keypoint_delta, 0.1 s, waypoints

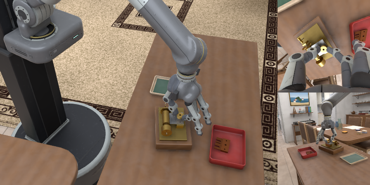R 154 802 726, 0 100 0, 80 0 -60, 17, tips 0 -22 175, 30 98 176, 0 19 178, -30 95 176. Camera 898, 0 69 72, 100 0 0

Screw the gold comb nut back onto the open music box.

R500502500513500495484501505t500511496i500500500m500482493r500500500
